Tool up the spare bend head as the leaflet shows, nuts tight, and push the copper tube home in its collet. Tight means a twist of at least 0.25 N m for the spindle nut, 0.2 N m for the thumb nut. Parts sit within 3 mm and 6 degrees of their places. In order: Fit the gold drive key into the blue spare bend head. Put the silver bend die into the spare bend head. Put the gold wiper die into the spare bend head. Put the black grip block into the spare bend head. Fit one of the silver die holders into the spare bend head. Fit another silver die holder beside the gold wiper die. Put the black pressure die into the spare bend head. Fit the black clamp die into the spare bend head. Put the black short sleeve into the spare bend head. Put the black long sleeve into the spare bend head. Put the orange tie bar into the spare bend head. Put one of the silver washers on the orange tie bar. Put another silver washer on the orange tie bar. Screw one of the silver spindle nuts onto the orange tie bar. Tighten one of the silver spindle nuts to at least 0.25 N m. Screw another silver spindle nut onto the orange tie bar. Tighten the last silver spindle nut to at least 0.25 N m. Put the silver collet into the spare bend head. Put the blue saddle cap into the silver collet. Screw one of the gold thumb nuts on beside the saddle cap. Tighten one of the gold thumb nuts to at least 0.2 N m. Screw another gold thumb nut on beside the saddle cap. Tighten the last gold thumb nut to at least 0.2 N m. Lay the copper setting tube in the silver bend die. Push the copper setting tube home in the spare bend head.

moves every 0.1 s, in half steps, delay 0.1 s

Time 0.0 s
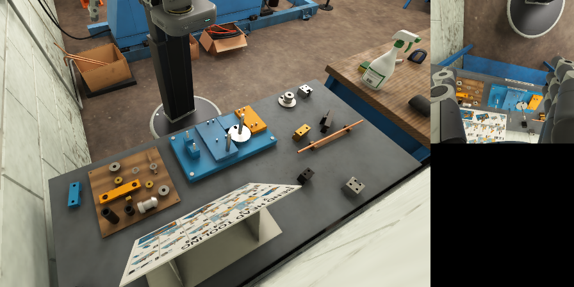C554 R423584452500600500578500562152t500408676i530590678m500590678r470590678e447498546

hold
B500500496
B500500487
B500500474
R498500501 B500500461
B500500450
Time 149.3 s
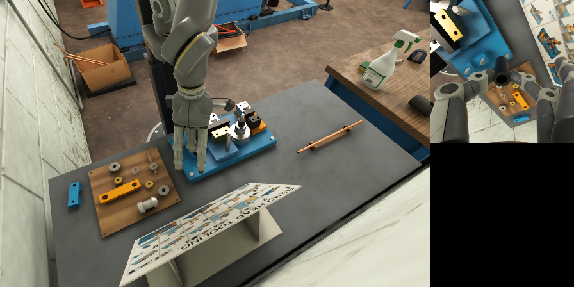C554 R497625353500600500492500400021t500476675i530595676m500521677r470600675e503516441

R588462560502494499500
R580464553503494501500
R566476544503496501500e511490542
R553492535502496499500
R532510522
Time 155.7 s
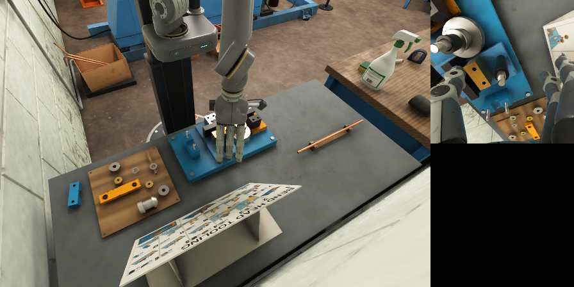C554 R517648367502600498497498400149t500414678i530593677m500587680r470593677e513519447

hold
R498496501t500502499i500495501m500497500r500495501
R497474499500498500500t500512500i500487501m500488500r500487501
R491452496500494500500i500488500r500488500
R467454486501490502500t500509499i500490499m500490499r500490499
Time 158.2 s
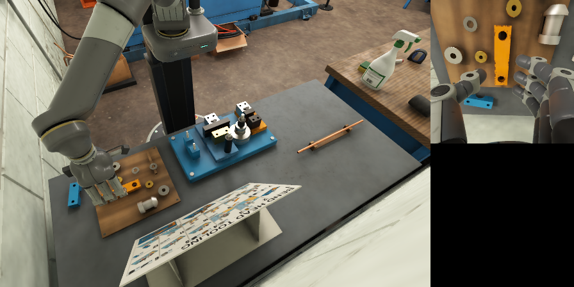C554 R421664326500600501547501412045t500462676i530530678m500530678r470531678e462545399

Ri500499500m500499500r500498500
Rt500507498i500496499m500496499r500496499
Rt500501500i500501500m500501500r500501500
R498502501r500502500
R497512499
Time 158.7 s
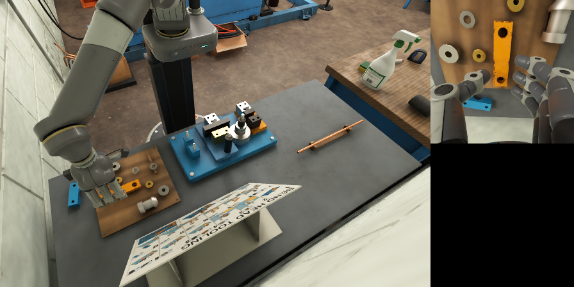C554 R420666325499600500547500412039t500467675i530530678m500530678r470530678e462545399

R496524500i500501500m500501500
R496532500
R497532499e503522489
R499526498
R500518500
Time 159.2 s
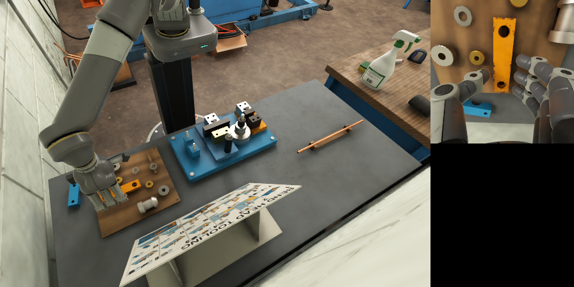C554 R420673325499600500547501412041t500467676i530531678m500531678r470531678e462551396

R500508500
hold
R500500500
hold
Rt500504500i500496500m500496500r500496500
Rt500512500i500489500m500488500r500488500
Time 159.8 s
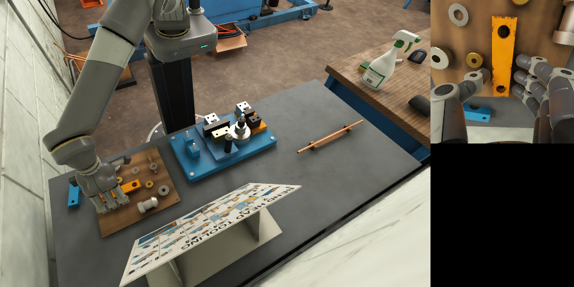C554 R419674325499600500547500412040t500467676i530530678m500530678r470530678e462551396

R500500500i500489500
Rt500502500i500499500m500499500r500499500
Rt500507497i500499499m500499499r500499499
Rt500515493i500495497m500495497r500494497
R500498500t500520492i500491497m500491497r500490497
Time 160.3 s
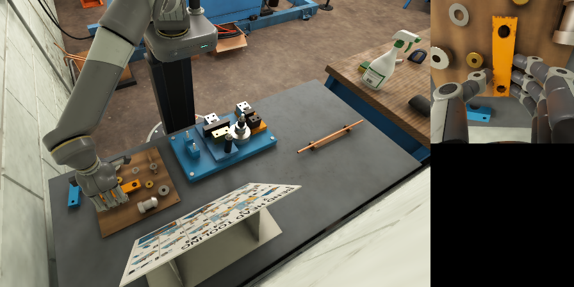C554 R419675325499600500547500412028t500474675i530525678m500525678r470525678e462551396

R500482500t500518493m500491497r500490497
R504460503500498500500t500519493i500489496m500488496r500488496
R518438509500494500500
R536426517500490500500i500489497
R565438529500490500500m500489497
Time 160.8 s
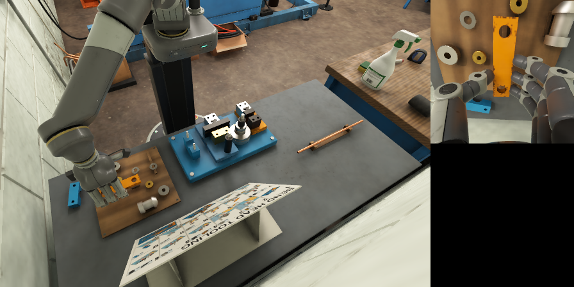C554 R423663327499600500551500414026t500475675i530524677m500524678r470524678e465542401

R589454541502488499500
R602464548503486501500
R601466551503486501500e557450552
R601468551502486499500e552454552
R603468550502484499500e545456555
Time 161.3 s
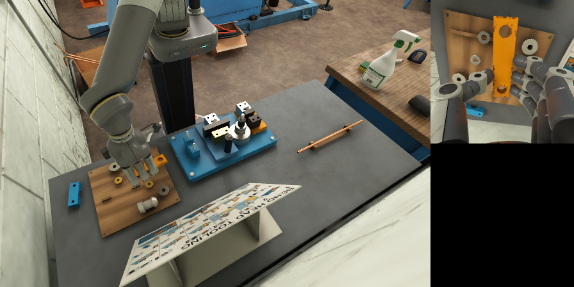C554 R450653340499600499561500421026t500475675i530524678m500524678r470524678e479526415

R602466548502484499500e539460556
R600466549502484499500e534464556
R600466549502484499500e532466556
R603466550502484499500
R602466548502484499500
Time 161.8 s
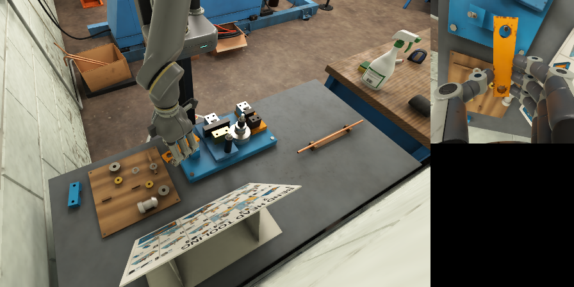C554 R478644353499600499573500432026t500475675i530524678m500524678r470524678e489515432

R602468548502484499500
R600468549503486501500
R599466547503486501500
R597468546502488499500
R590472543502490499500
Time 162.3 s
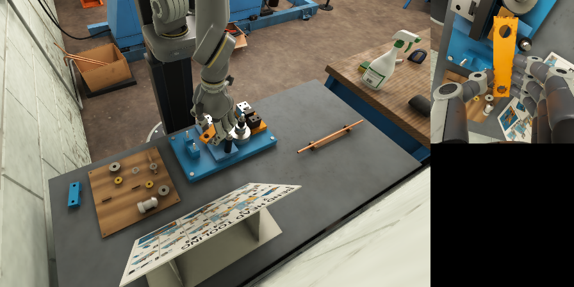C554 R506635366499600499582501442026t500475675i530524678m500524678r470524678e494509446

R577480539502490499500e517494527
R561492529502492499500e518500517
R534512518502496499500
R513524507502496499500
R503516501
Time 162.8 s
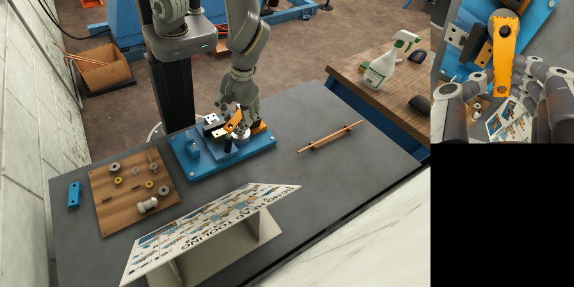C554 R520637373498600500585501448026t500475675i530524678m500524678r470524678e498510450

hold
R498498501
hold
hold
Rt500518494i500488496r500489497
